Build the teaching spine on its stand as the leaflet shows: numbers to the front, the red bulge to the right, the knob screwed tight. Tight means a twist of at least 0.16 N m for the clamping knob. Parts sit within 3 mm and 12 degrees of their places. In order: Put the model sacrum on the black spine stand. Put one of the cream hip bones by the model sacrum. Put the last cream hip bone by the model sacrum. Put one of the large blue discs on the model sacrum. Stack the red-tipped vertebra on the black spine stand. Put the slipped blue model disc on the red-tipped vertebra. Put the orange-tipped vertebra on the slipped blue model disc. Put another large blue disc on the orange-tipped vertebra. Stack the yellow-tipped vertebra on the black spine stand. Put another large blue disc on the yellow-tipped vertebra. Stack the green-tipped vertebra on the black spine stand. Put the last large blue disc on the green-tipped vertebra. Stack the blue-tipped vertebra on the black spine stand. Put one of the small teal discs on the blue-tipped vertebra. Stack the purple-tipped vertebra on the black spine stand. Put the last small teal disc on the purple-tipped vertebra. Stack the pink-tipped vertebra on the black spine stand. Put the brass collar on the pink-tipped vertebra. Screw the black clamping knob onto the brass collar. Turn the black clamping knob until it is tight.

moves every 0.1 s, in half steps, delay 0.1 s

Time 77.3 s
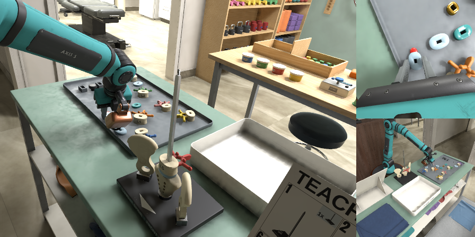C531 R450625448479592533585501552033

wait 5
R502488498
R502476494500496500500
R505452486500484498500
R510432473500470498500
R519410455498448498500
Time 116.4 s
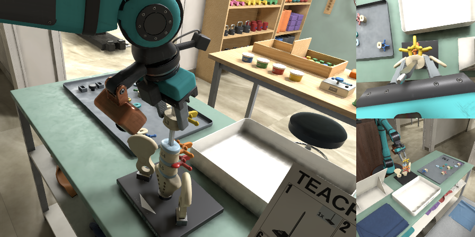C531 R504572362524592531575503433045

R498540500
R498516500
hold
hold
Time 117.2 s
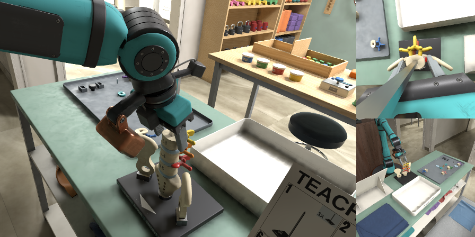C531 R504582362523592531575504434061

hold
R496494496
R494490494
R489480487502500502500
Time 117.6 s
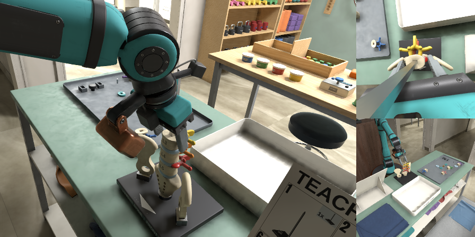C531 R504582362523592532575504434061

R482470475502500504500
R469462462504498504500
R455458451504496504500
R439462458502486502500
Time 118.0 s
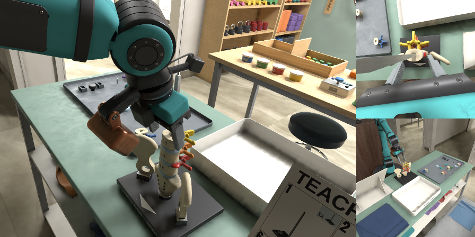C531 R501577357521592533575507434061

R428476479500472502500
R423494519498450500497
R422512563498430500500
R426526601498416500500
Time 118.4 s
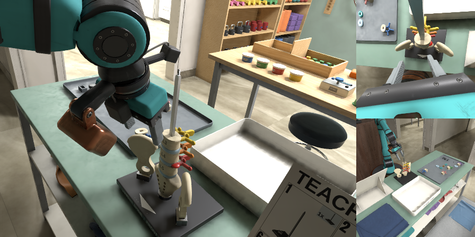C531 R489574355514592537586507450058

R436536624498408498500
R443540636500404498500
R447542640500404498500
R451542641502402500500
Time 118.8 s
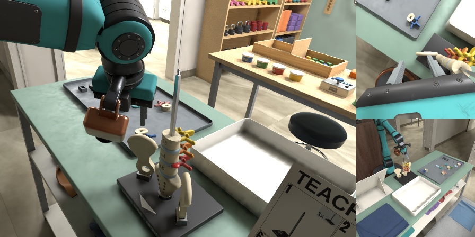C531 R478580376495593538600505501058

R453544641502402500497
R459544639502402500500
R461544639502402500500
R463544639504400500500
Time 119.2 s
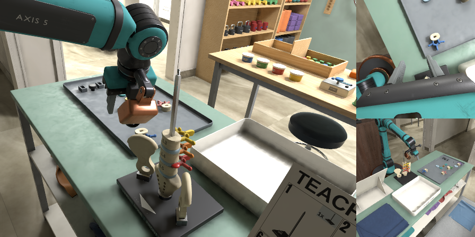C531 R470588400476593529583505555055

R463546639504398500500
R465546637504398500500
R469546636504398500497
R473548636504398502500
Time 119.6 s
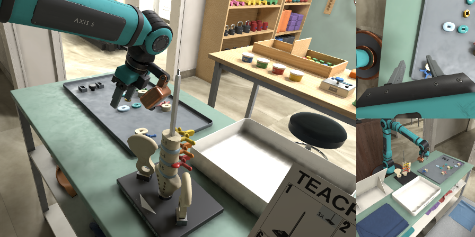C531 R465596423464593511537503593055

R475550634504398502500
R476556630504398502500
R478560624502402502500
R481562609502412502500
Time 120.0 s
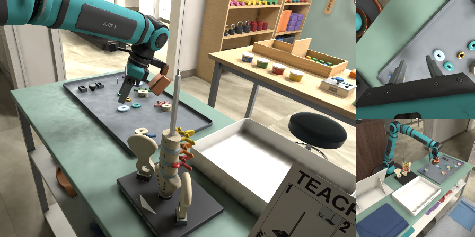C531 R461605446463592489476502597052

R486560591502428502500
R492550563502448502500
R496536538502468502500
R497522518502484502500
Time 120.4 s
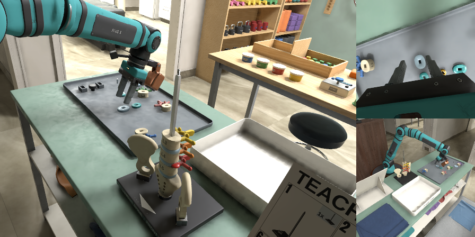C531 R458615462470592475439501579052

R498510506
R500502500500498500500
hold
hold
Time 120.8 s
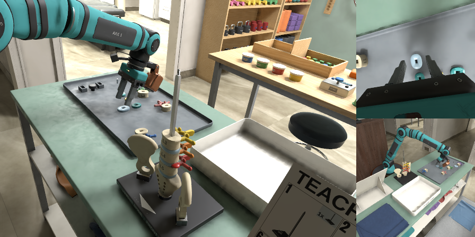C531 R458618463470592475435500576052

hold
hold
hold
R502496496
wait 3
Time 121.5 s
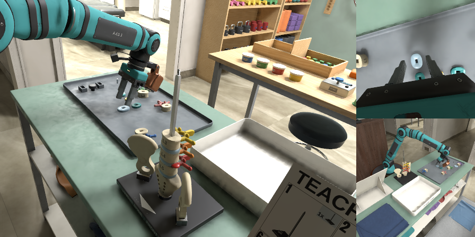C531 R458618463470592474435500576052

hold
R500504498500502500500
R502514498
R502528498500504500500
R504536498
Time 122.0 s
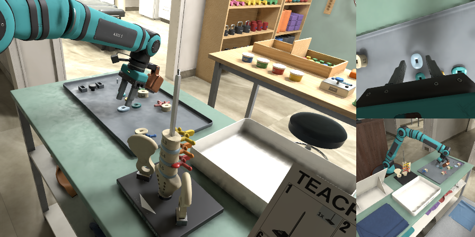C531 R459619463470592474435500576052

R502532498
R502522498
R500510498
hold
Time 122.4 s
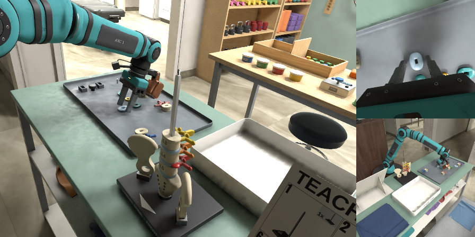C531 R459625463470592475436500577052

hold
R498496498502500500460
R500496498502500500460
R500496498500500500460
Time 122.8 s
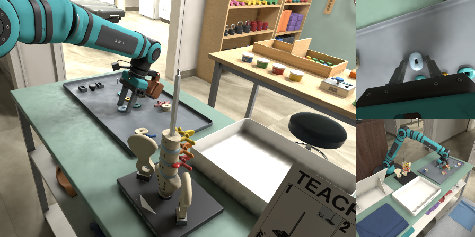C531 R459625463470592475436500577040

R500498498500500500466
hold
hold
R500488496
R501476492
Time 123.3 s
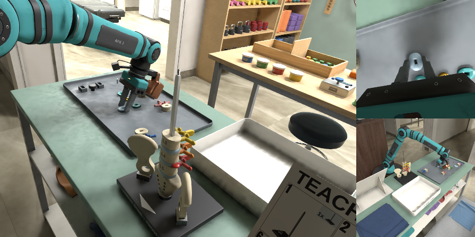C531 R459625463470592475436500577033

R507452482500494500500
R514428467500486500500
R522406444500474500500
R531388422500466500500
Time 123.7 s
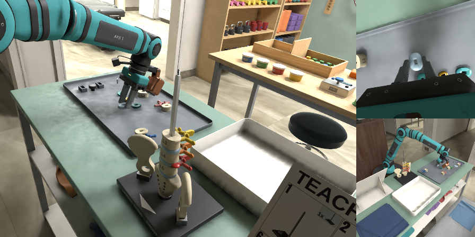C531 R460619461471592474434500575033

R540382401500456498500
R547382391498452498500
R551386384498448498500
R551386384498446498500
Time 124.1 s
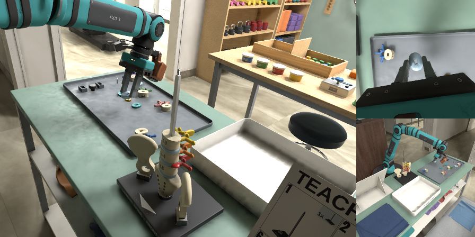C531 R466600446478592469418500558033

R550386382498444498500
R550386382498444498500
R552386382498444498500
R552388382498444498500
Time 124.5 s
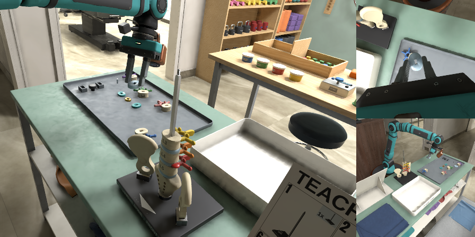C531 R475581427490592463404501529033

R553388384498442498500
R551388384498442498500
R550388382498442498500
R552390382500442498500
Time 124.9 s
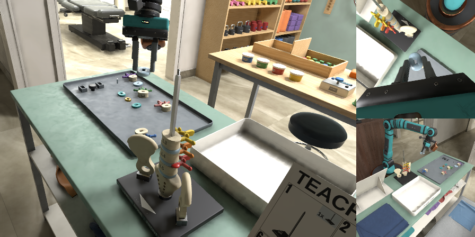C531 R483565410502592461400502499033

R552394378500444498500
R554402376500444498500
R554420372500448498500
R554440372500454498500
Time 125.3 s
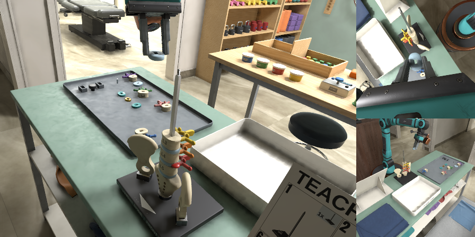C531 R492544387516592465407502462033

R548464381500464498500
R541484397500472498500
R529500426
R519506453500492498500
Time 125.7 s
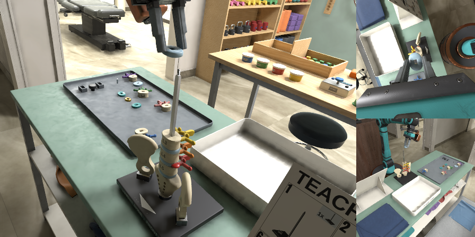C531 R501537367525592471419503442033

R511506477
hold
hold
hold
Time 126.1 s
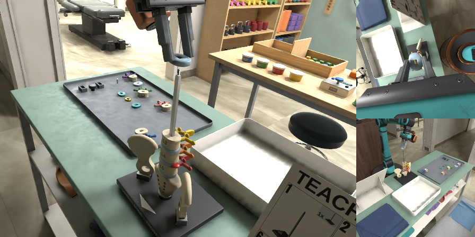C531 R504538361526592471421503439033

hold
hold
R496498500
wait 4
R498500500500498500500
R500502500
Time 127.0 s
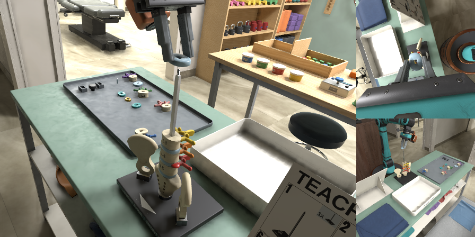C531 R503538361526592471421504439033

R500508502
R500516500
R500524500
R498532500
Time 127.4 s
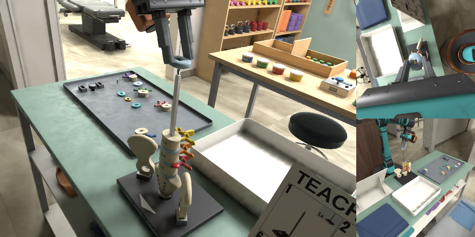C531 R504539361526592472422503438033

R498542500
R498554500
R498574498
R498594498
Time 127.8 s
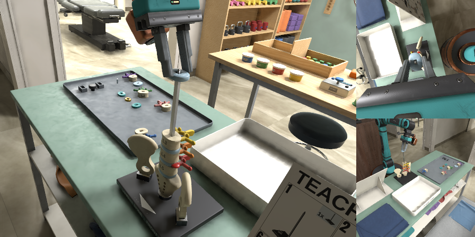C531 R504545361527592471421503438033

R498608500
R498612500
R498602500
R498586498
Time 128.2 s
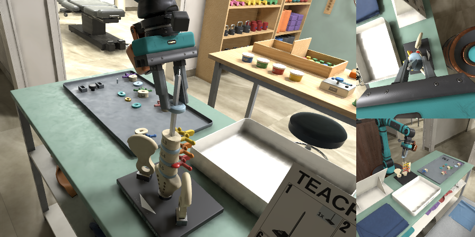C531 R504564361526592471421503438033

R498558498
R498534498
hold
R498502500
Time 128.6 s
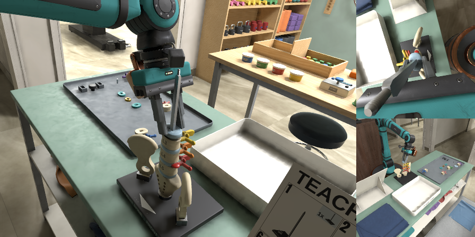C531 R504576361526592471421503438033

hold
hold
R498498500500498500516
hold
R498498498
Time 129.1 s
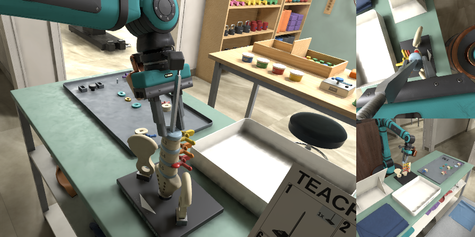C531 R504577361526592472422503438045

hold
R496496500
R494490502
R487478511
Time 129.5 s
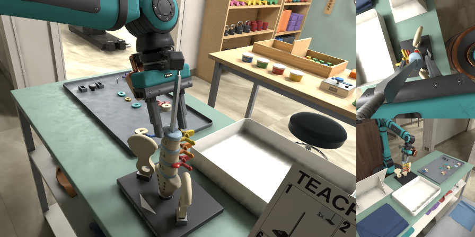C531 R504577361527592472422503437049

R479464519500502500500
R468454538500508500500
R458454559500520500500
R453466581500540500500
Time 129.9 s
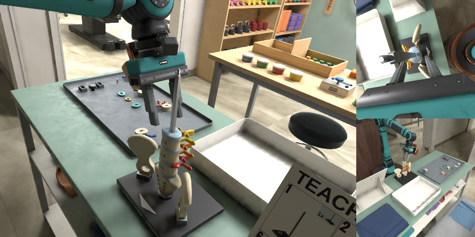C531 R500571366526592471420503439049

R451486603500560500500
R454508619500580500503
R456528627500594502500
R460540629500604502500
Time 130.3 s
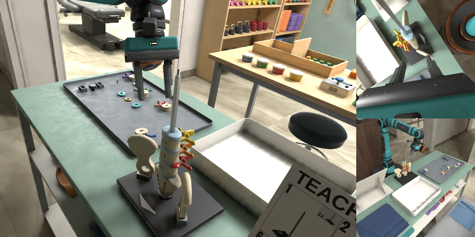C531 R492569383514592464404504472052

R462546629500608502500
R464550631500610502500
R467552632500610502500
R469552632502608502503
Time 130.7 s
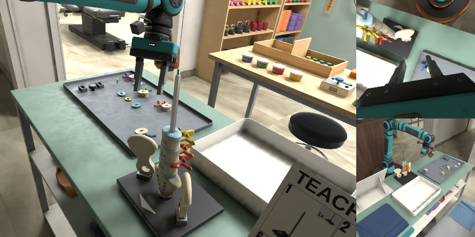C531 R487576403493592462404503526052

R471550634502608502500
R471550634502608502500
R473550638502610502500
R475550638502610502500
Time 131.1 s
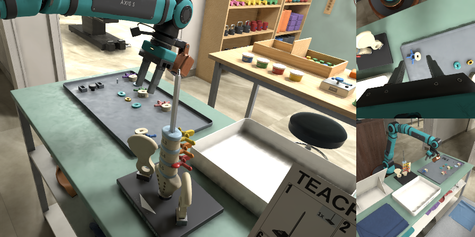C531 R481586429469592477445503583055

R477548640504610500500
R477548640504610500503
R479550640504610500500
R481550640504610500500
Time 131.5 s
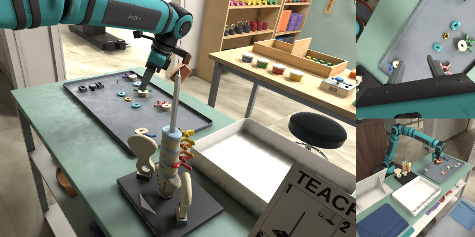C531 R477595453462592500506502600058

R483552639504610500500
R485552637504608500500
R487558633504606500500
R490560619504596500503
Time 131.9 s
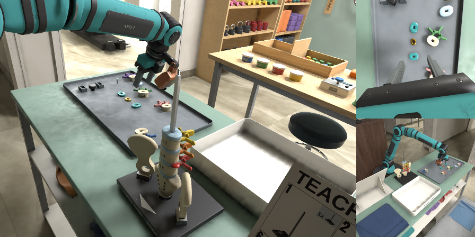C531 R474604477470592523564502577058

R492560599504582498500
R495550571504560498500
R497538544502540498500
R499524522502522500500
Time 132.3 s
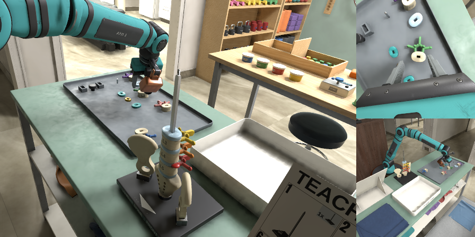C531 R472614494484592535592501540061

R501510508
R502502500
hold
hold
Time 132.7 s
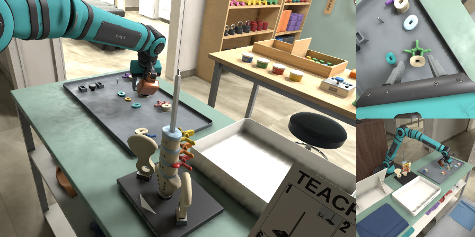C531 R472617496486592536594500534061

hold
hold
hold
R502494496
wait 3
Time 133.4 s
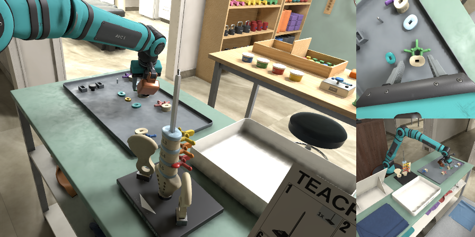C531 R473616496486592536594500534061

hold
R502506498
R504514498
R504528498500502500500
R504536498
R502532498
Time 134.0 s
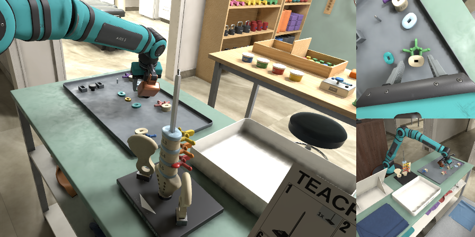C531 R473619496486592536594500534061

R500524498
hold
hold
R500498498
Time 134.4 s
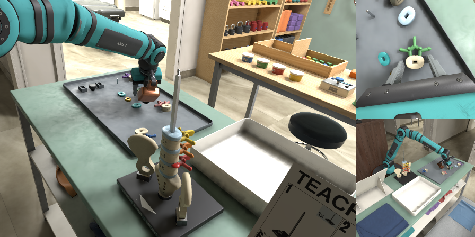C531 R473624496487592536594500533061

R500498498500500500460
R500498498500500500460
R500496498500500500460
R500496498500500500490
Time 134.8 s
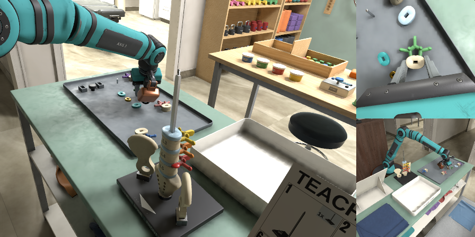C531 R473624496487592536594500533044

R500496498500500500490
R500496498500500500490
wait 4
R500488496
R501478492502502500500
R505456480502504500500
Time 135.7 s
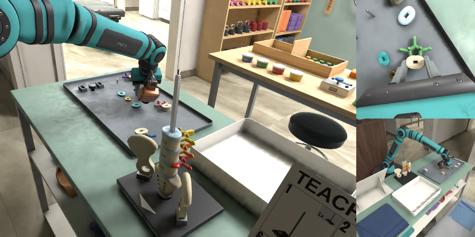C531 R473624496487592536594501533043

R508434463500508500500
R514412439500514500500
R519400419500518500500
R523398396500524500500
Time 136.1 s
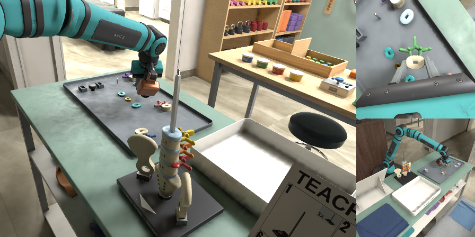C531 R475613489489592537596500528043

R527400384500528500500
R528404376498530500500
R530406374498530500500
R530406372498530502500
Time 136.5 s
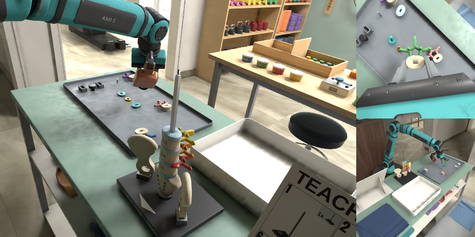C531 R479596470495592539599501512043

R530408372500532502500
R530406372500532502500
R530408370500532500500
R530408370498532500500
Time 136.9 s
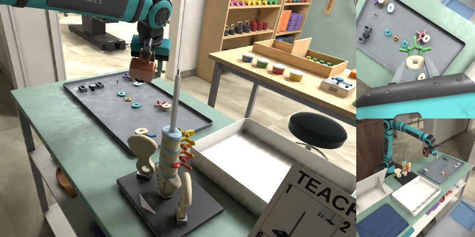C531 R485581448501592539600502493043

R530408370498532500500
R530408372498534500500
R530408372500534500500
R530408370500534500500
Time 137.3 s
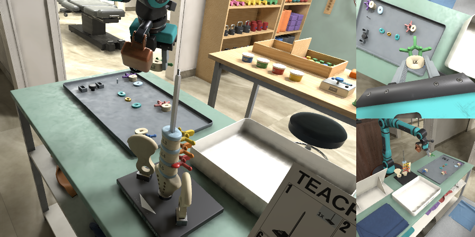C531 R490565426508592538597502474043

R530410370500532502500
R529412368500532502500
R529414368500532500500
R529418364500532500500
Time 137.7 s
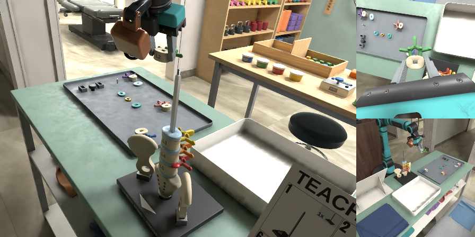C531 R495550404514592536590504456043

R529424362500530500500
R529438360498528500500
R527452362498526500500
R524472374498522500500
